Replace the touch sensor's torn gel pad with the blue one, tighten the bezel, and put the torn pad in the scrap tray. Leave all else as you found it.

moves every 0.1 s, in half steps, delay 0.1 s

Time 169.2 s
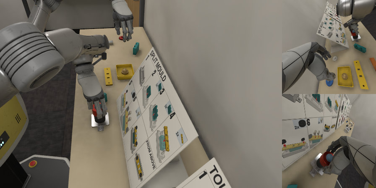C541 R466636385501600501542500409059t512512634i526587636m507587636r489545562e449549330 L479599466503600499441503581058t513486634i525412635m507412635r489456571e389572502

Rt500498500r500498507
Rr500499506
hold
R499498498500488500500r500500502
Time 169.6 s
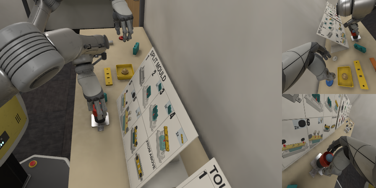C541 R466636385501600501542500409065t512510634i525591636m507592636r489543570e449549330 L479599466503600499441503581058t513486634i525412635m507412635r489456571e389572502

R499498498500468500500
R499498498500444500500
R499498498500424500500
R499498498502412499500
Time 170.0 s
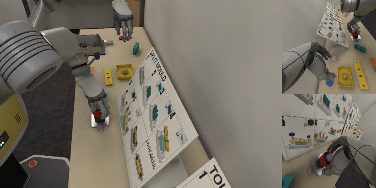C541 R466636385500600500573500432065t512510634i525591636m507592636r489543571e449546325 L479599466503600499441503581058t513486634i525412635m507412635r489456571e389572502

R499498498502410499500e505484438
R499498498500410500500
R497496500500410500500
R499498498501410502500
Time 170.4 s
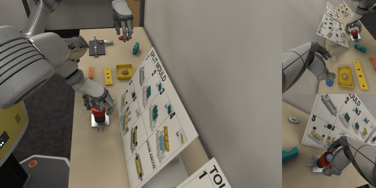C541 R465636385500600500600500492065t512510634i525591636m507592636r489543571e452544310 L479599466503600499441503581058t513486634i525412635m507412635r489456571e389572502

R499498498503410500500e525524406
R499498498503410500500
R496498498501410502500
R497498497501410502500
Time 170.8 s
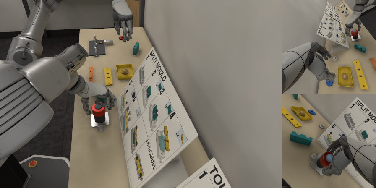C541 R464636384499600499583501556065t512510634i525591636m507592636r489543571e457551290 L479599466503600499441503581058t513486634i525412635m507412635r489456571e389572502

R499498498503410503500
R502498499504422502500
R502498499504442502500e525568458
R499500498501466502500
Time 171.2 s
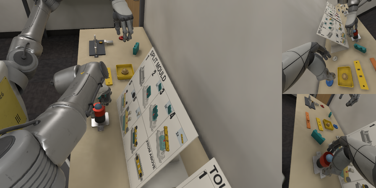C541 R465636383500600499540501592065t512510634i525591636m507592636r489543571e463565277 L479599466503600499441503581058t513486634i525412635m507412635r489456571e389571502

R497500500501486502500
hold
hold
Rm500499500
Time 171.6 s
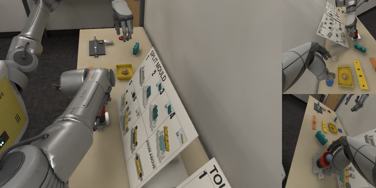C541 R465636383499600499534501594065t512510634i525591636m507592636r489543571e464568276 L479599466503600499441503581058t513486634i525412635m507412635r489456571e389571502

Rt501503500i500496500m500496500
Rt501504500i500495500m500495500
Rt501504500m500495500
Rt501504500i500495500m500494500
Rt501504500i500495500m500494500
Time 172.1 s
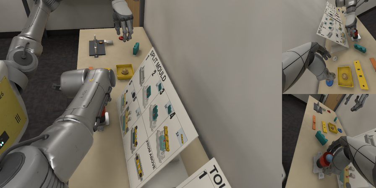C541 R465636383499600500534501594056t513514634i525587636m507586636r489543571e464568276 L479599466503600499441503581058t513486634i525412635m507412635r489456571e389571502

Rt501504500i500495500m500494500
Rt501504500i500495500m500494500
Rt500499500i500495500m500494500
Ri500495500m500499499
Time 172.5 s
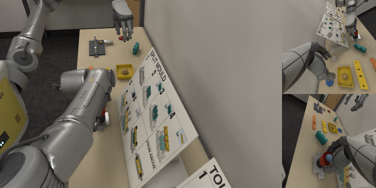C541 R465636383499600500534501594048t513515634i526580636m507579636r489543571e464568276 L479599466503600499441503581058t513486634i525412635m507412635r489456571e389571502

Rt501507499i500497499m500496498
R497498497t501517498i499495499m500493498r500500497
Rt502525496i499491498m500489497
R497498497500508500500t502523496i499490498r500500497
R497498500500520500500t502523495i499488497m500487496r500500497
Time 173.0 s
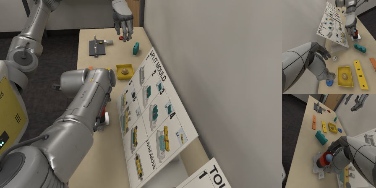C541 R465636383499600500536501593045t513518634i526580635m507579636r489543568e464567276 L479599466503600499441503581058t513486634i525412635m507412635r489456571e389571502

R497498500500532500500t502523495r500500497
R496498498500544500500t502523495i499489498r500500497
R497498497499552498500t502523495r500501497
R497498497499554498500t502523495r500501497
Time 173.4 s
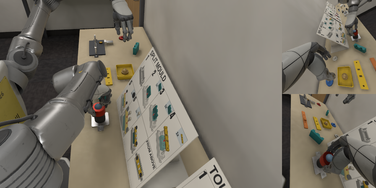C541 R465636383498600500562501578045t513518634i526579635m507579635r489544564e460557282 L479599466503600499441503581058t513486634i525412635m507412635r489456571e389571502

R496498498500554497500t502523496r500501497e477452553
R496498498500554497500t502523496r500501498
R497498500499552498500t502523496i498489498
R497498500500552500500t502523496r500502499
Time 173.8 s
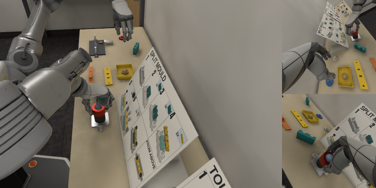C541 R465636384499600501587501549045t513518634i526579635m507579635r489545561e456549292 L479599466503600499441503581058t513486634i525412635m507412635r489456571e389572502

R496498498500554500500t502523496e485472563
R496498498499554498500t502523496
R497498500499554498500t502523496
R496498498499554498500t502523496
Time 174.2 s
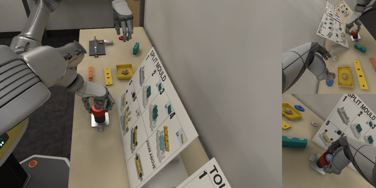C541 R465636384499600501599501511045t513518634i526579635m507579635r489547560e453544304 L479599466503600499441503581058t513486634i525412635m507412635r489456571e389571502

R496498498499552498500t502523496
R497498500500552500500t502523496
R497498500500554500500t502523495
R497500500500554500500t502523495e488502554
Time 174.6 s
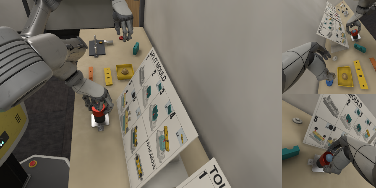C541 R465636385500600502596501473045t513518634i526579635m507579636r489547560e450543315 L479599466503600499441503581058t513486634i525412635m507412635r489456571e389571502

R497500500499554498500t502523495
R497498500499554498500t502523496
R499498498498552501500t502523496
R499500498500552500500t502523496
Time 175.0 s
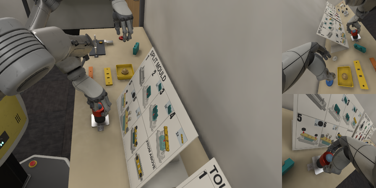C541 R466636385500600501578500438045t513518634i526579635m507579636r489547560e449544324 L479599466503600499441503581058t513486634i525412635m507412635r489456571e389572502

R497500500500554500500t502523496
R497500500500554500500t503523495m499488497
R497500500500546500500t503523495
R499500498500534500500t502523496
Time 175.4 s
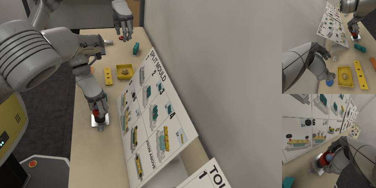C541 R466637385501600501550500414045t513518634i526579635m507579636r489547560e449548329 L479599466503600499441503581058t513486634i525412635m507412635r489456571e389572502

R499500498500520500500t502523495
Rt502523495
Rt502523495
Rt502523496
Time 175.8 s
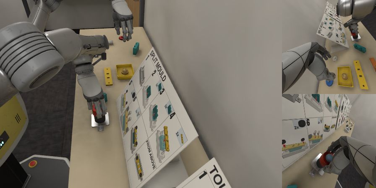C541 R466637385501600501543500409046t513517634i526580635m506579636r489547560e449549330 L479599466503600499441503581058t513486634i525412635m507412635r489456571e389572502

Rt502521496i499490498m500489497
Rt501510499i499495499m500495499
Rt500499500i500501500m500500501
Rm500501500
Ri500501500
Rt500499500i500501500m500501499
Ri500502500m500502500
Rt499495500i500506500m500507500r500499502
Rt499493500i500509500m500510500r500498505
Ri500509500m500509500r500497507
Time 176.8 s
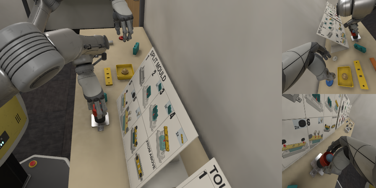C541 R466637385501600501542500409056t512513634i526585635m506585636r489546562e449549330 L479599466503600499441503581058t513486634i525412635m507412635r489456571e389572502

Rt500498500i500505500r500498507
Rr500499505
Rr500500503
R496498498500486500500m500500499r500500502
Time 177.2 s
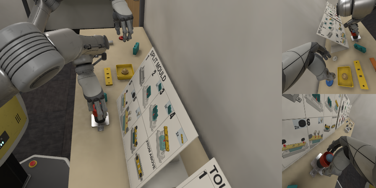C541 R466637385501600501542500409066t512509634i526591636m506592636r489543570e449549330 L479599466503600499441503581058t513486634i525412635m507412635r489456571e389572502

R499498498500468500500e494488492
R499496498500444500500
R499498498500420500500
R499498498500408500500
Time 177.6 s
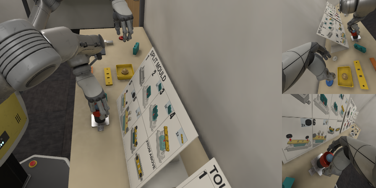C541 R466637385500600501568500427066t512510634i526591636m506592635r489543571e449545325 L479599466503600499441503581058t513486634i525412635m507412635r489456571e389572502

R499498498500406500500
R499496498500406500500e512492424
R499496498503406500500
R497498500503408500500
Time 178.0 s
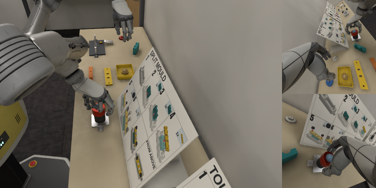C541 R465637385500600500599500488066t512510634i526591636m506592635r489543571e451544309 L479599466503600499441503581058t513486634i525412635m507412635r489456571e389572502

R499498498501408502500e527528404
R499498498501406502500
R497498497503406500500
R499500498503420500500
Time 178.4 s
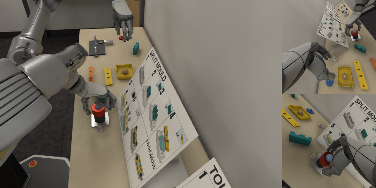C541 R464636384499600499584501554066t512510634i526591636m506592635r489543571e457551289 L479599466503600499441503581058t513486634i525412635m507412635r489456571e389572502

R499500498503440500500
R500498500501464502500
hold
hold
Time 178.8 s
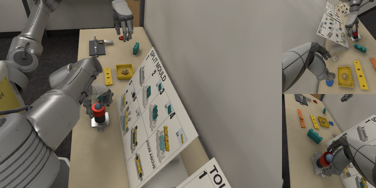C541 R465636383500600499557501582066t512510634i526591636m506592635r489543571e461559281 L479599466503600499441503581058t513486634i525412635m507412635r489456571e389572502

hold
R497500497501500502500i500499500
Rt501504500i500496500m500496500
Ri500495500m500495500
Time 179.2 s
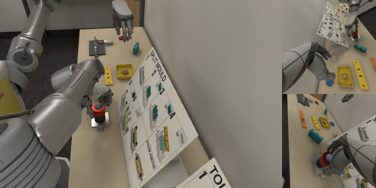C541 R465637383499600500557501582064t512510634i526590636m506591635r489543571e461559280 L479599466503600499441503581058t513486634i525412635m507412635r489456571e389572502

R497498500t501504500i500495500
Rt501504500i500495500m500495500
Rt501504500i500495500m500495500
Rt501504500i500495500m500495500
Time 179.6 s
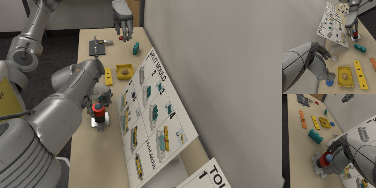C541 R464637383499600500557501582052t513516634i526583636m506584635r489543571e461559280 L479599466503600499441503581058t513486634i525412635m507412635r489456571e389572502

Rt501504500i500495500m500495500
Rt500499500i500495500m500496500
R499498498i500499500m500496500
Rt501510499i499495499m500497499e497496503
Rt502524495i498489497m500491497r500500497
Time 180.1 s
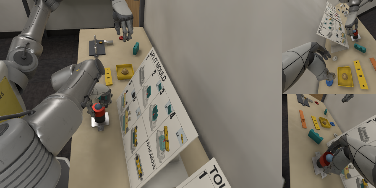C541 R465637383499600500557501582049t513515634i526580636m506580635r489543571e461559281 L479599466503600499441503581058t513486634i525412635m507412635r489456571e389572502

Rt503536491i498483496m500485495
R499498498502504499500t503536491i498482496m500484495r500500497
R499498498502508499500t503536490i498480495m500483494r500500497
R497498500500512500500t503536490r500500497
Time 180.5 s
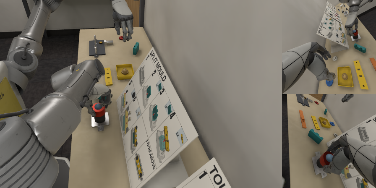C541 R465637383499600500559501581044t513518634i526579635m507579635r489543568e460558281 L479599466503600499441503581058t513486634i525412635m507412635r489456571e389572502

R497498500500518500500t503536490r500500497
R497498500500520500500t503536490m499483495r500501497
R497498497500520500500t503536490r500501497
R497498497499520498500t503536490r500501497
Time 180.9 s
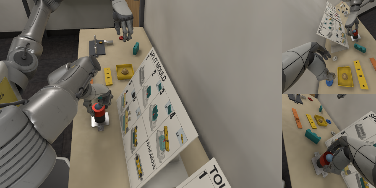C541 R464637383498600500569501573044t513518634i526579635m506579635r489544564e459554284 L479599466503600499441503581058t513486634i525412635m507412635r489456571e389572502

R497498500499522498500t503536489
R497498500500522500500t503536489r500501498
R497498497502520499500t503536489
R499498498502520499500t503536489r500502499
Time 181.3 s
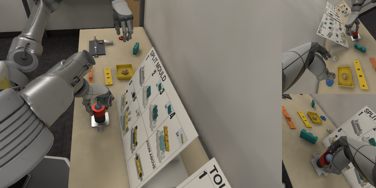C541 R464637384498600500579501561044t513519634i526579635m506579635r489545561e457551288 L479599466503600499441503581058t513486634i525412635m507412635r489456571e389572502

R497498500499522498500t503536490
R497498500499522498500t503536490
R497498500500520500500t503536490
R497498497500520500500t502536490
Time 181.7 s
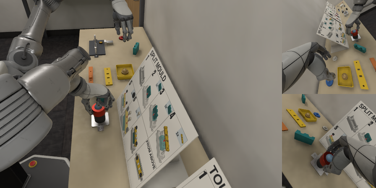C541 R464637384499600500588500548044t513518634i526578635m506578635r489547560e456549293 L479599466503600499441503581058t513486634i525412635m507412635r489456571e389572502

R497498497500522500500t502536490
R496498498500522500500t502536490
R496498498500520500500t502536490
R497498500500520500500t502536490e493488529
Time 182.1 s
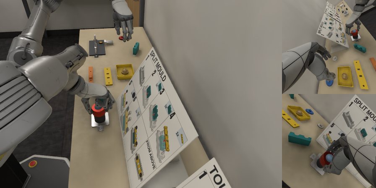C541 R465637384499600501594501534044t513519634i526579635m506579635r489547560e455547297 L479599466503600499441503581058t513486634i525412635m507412635r489456571e389572502

R497498500500522500500t502536490
R497498500499518498500t502536490
R499498498500512500500t502536490
R497498497500508500500t502536490
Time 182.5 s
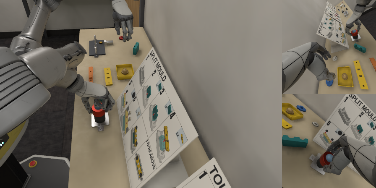C541 R465637384499600500598501522044t513518634i526578635m506579635r489547560e453545302 L479599466503600499441503581058t513486634i525412635m507412635r489456571e389572502

R497498497500508500500t502536490
R497498500500508500500t502536490
R497498500500508500500t502536490
R499498498500508500500t502536490
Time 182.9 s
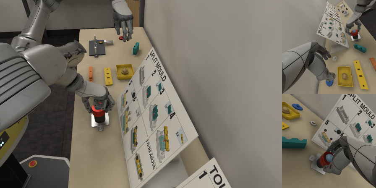C541 R465637384499600501599501517044t513518634i527578635m506579635r489547560e453544303 L479599466503600499441503581058t513486634i525412635m507412635r489456571e389572502

R499498498500508500500t502536490
R496498498500508500500t502536490
R496498498500508500500t502536490
R499498498500500500500t502536490m500483494
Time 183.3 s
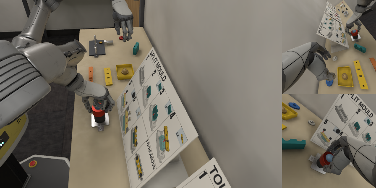C541 R465637384499600501599501512044t513519634i527579635m506579635r489547560e452544304 L479599466503600499441503581058t513486634i525412635m507412635r489456571e389572502

Rt502536490
Rt502536489
Rt502536490
Rt502536490
Rt502536489
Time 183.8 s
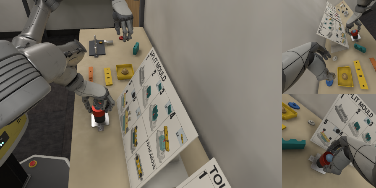C541 R465637384499600500599501513044t513518634i527578635m507578635r489547560e453544304 L479599466503600499441503581058t513486634i525412635m507412635r489456571e389572502

Rt502536489
R499498498500504500500t502536489
R499498498500506500500t502536490
R497498500500506500500t502536490
R497498500500506500500t502536489
Rt502536489
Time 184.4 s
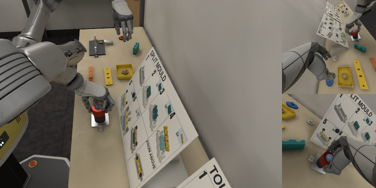C541 R465637384499600500600501510044t513518634i527578635m507579635r489547560e452544305 L479599466503600499441503581058t513486634i525412635m507412635r489456571e389572502

R497498497500504500500t502536490
Rt502536490
R499498498500504500500t502536490
Rt502536490
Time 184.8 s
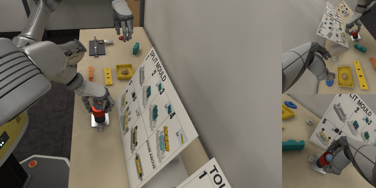C541 R465637384499600500600501508044t513518634i527578635m507578635r489547560e452544305 L479599466503600499441503581058t513486634i525412635m507412635r489456571e389572502

R497498500500504500500t502536490i497482496
Rt502536490
R499498498500504500500t502536490
Rt502536490
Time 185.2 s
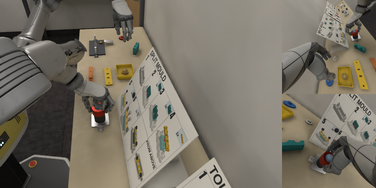C541 R465637384499600500600501507044t513518634i527578636m507578635r489547560e452544306 L479599466503600499441503581058t513486634i525412635m507412635r489456571e389572502

R496498498500504500500t502536490i497482495
Rt502536490
R499498498500504500500t502536490
Rt502536490
